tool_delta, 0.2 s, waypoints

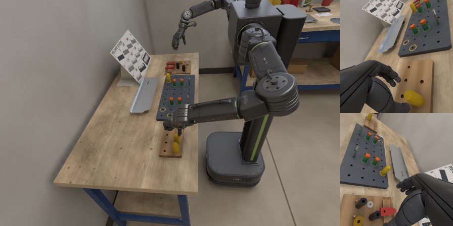R 16 557 1303, 0 100 0, -67 0 -74, 81, tips 13 -10 103, 18 89 104, 3 90 105, -11 90 102, -24 88 86. L -46 634 559, 0 100 0, 62 0 -79, 41, tips 12 -12 104, 20 -66 106, 5 -66 105, -8 -34 55, -18 -33 50. Base. Camera 1593, -8 68 73, 99 11 0

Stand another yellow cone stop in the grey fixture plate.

R500500500501500500500t500500500i500500500l500500500 L502501526500500500499t500501500r500500500l500500499 B500500500
